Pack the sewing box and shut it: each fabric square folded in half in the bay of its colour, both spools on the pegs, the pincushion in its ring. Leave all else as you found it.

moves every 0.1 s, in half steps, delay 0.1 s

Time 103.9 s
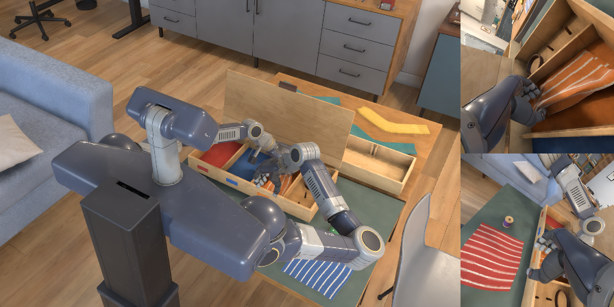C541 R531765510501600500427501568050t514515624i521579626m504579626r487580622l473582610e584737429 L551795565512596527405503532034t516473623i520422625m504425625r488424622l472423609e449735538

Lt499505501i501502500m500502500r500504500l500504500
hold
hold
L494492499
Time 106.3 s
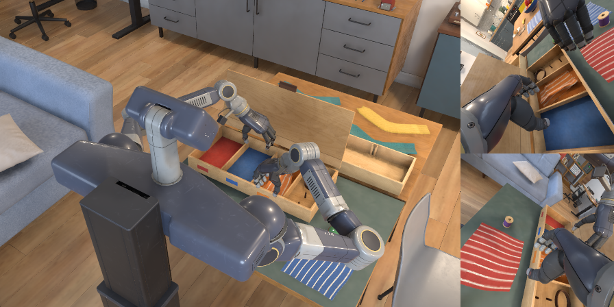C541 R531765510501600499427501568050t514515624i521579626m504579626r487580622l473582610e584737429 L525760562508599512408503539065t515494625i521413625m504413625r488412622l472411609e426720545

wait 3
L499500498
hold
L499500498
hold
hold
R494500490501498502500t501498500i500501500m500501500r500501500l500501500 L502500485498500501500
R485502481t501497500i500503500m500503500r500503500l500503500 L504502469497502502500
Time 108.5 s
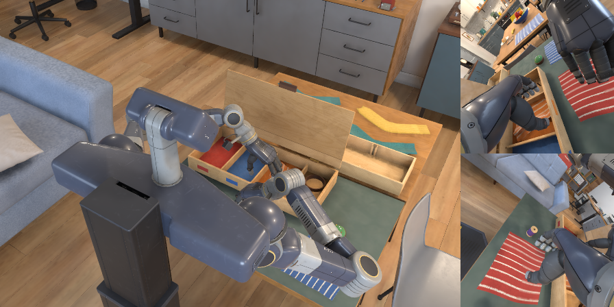C541 R516774490498600502422498563063t515508624i521586626m504586625r487586622l473588610e580748415 L528769528502600500411502545064t515493624i521413625m504414625r488413622l472411609e428725544

R477526467 L500532441e505510497
R478526474 L499538443
R483530478 L496540450
R489534483 L493542459
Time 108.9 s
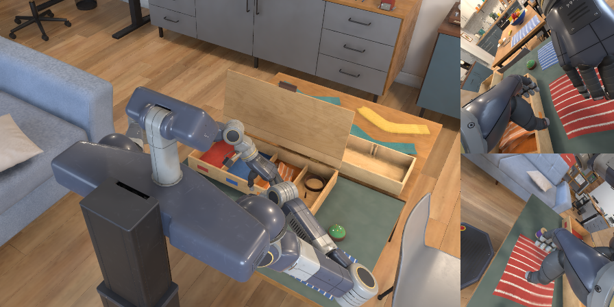C541 R511780484499600502422498563064t515508624i521586626m504586625r487586622l473588609e577752409 L528776515502600499411502545064t515493625i521413625m504414625r488413622l472411609e429728543

R494536490 L494546473
R494536494 L496550483
R496534498 L496548491e501520494
R497532499 L497542495
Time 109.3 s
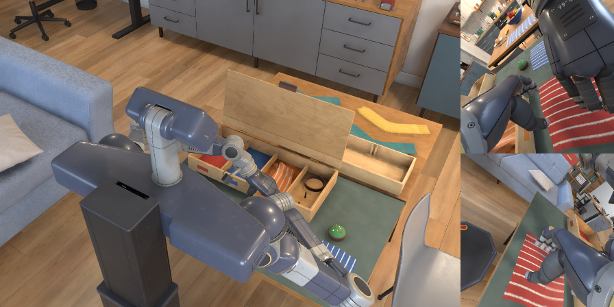C541 R509788481499600502422498563064t515508624i521586626m504586625r487586622l472589609e575755404 L528787509502600499411503545064t515493625i521413625m504414625r488413622l472411609e429734542

R497524499 L498532497
R496516498 L499522498
R497508499 L497510499
hold
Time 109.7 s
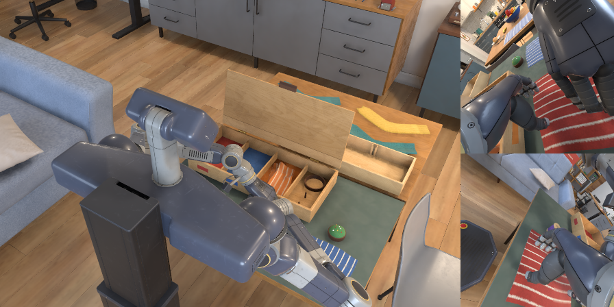C541 R509794481499600502422498563064t515508624i521586626m504586625r487586622l472589609e573757403 L527794508502600499411503545064t515493625i521413625m504414625r488413622l472411609e429737541

R499500498
hold
L499500498
R499508498 L497506499503502501500
R496516498 L496512500
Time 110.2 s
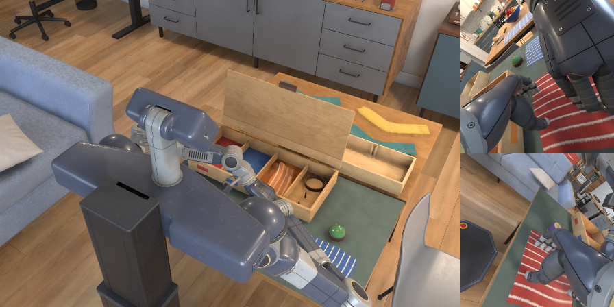C541 R509795481499600502422498563064t515508624i521586626m504586625r487586622l472589609e573757402 L527795508502600499411503545064t515493625i521413625m504414625r488413622l472411609e429737541

R496514498 L497510499
R499508498 L497506499
R500506500 L499504498
L499506498
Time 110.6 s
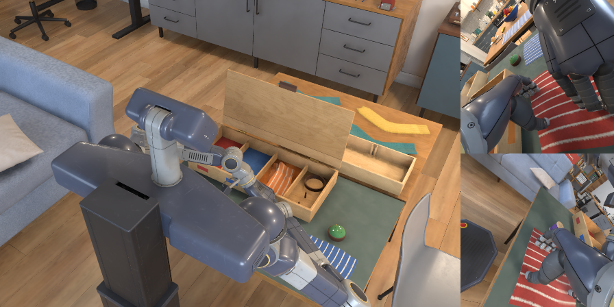C541 R509797481499600502422498563064t515507624i521586626m504586625r487586622l472589609e573757402 L527797508502600500411502545064t515493624i521413625m504414625r488413622l472411609e429738540

R502504499
L497504499
hold
R499502498501498502500 Lt501500500
hold
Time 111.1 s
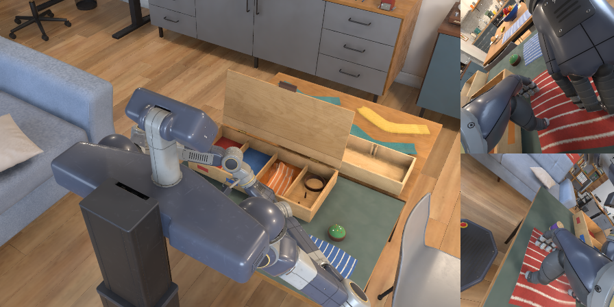C541 R509797481499600502422498563063t515508624i521586626m504586625r487586622l472589609e573757402 L527797508502600500411501545064t514493624i521413625m504414625r488413622l472411609e429738540

hold
Rt500504500i500497500m500496500r500496500l500498500 Lt501496500i500504500m500504500r500504500l501503500
Ri500496500l500497500 Lt501495500i500505500
Rt500502500i500500499m500499500r500495500l500495500 Lt501499500i499500500m500501500r500505500l500504500
Rt500509500i500498500m500499500r500496500l500495500 L499502498t501492500i500502500m500501500r500505500l500505500
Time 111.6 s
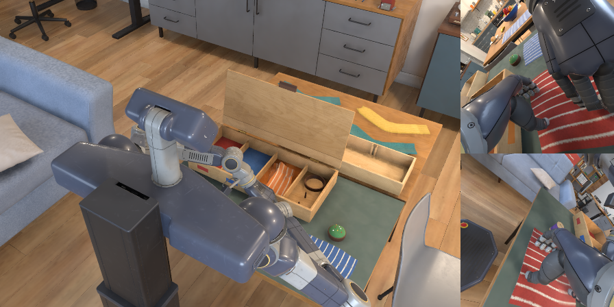C541 R509797481499600502422498562061t515508624i521584626m504583626r487584622l473586610e573757402 L527797508502600500411501545061t515492624i521416625m504416625r488416622l473414610e429738540

Rt500503500i500499500 Lt501486500i500505500m500503500
Rt501509500i500495500m500497499r500496500l500497500 Lt501482499i500507500m500504500
Rt501514499i500493499m500496499l500497500 Lt501484498i500507499m500505499r500502500l500502500
Rt501517499i500493500m500495500r500497500 Lm500505499r500504500l500504500
